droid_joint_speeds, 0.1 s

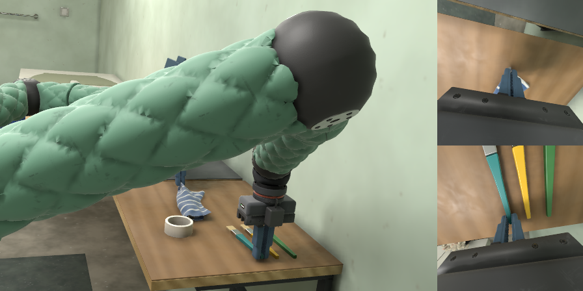R joints 121 26 -126 106 -67 63 158, 739 -34 17, 0 0 -100, 100 -5 0, 9. L joints 93 66 -88 114 88 -90 -49, 715 396 28, 10 -1 -99, 99 -11 10, 2. Torso joints 482. Camera 215 -846 476, 43 87 -24, 90 -41 11

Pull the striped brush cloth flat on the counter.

[0.00, 0.00, 0.00, 0.01, 0.00, 0.00, 0.01, 0.77, 0.00, 0.00, 0.00, 0.00, 0.00, 0.00, 0.00, 0.97, 0.000]
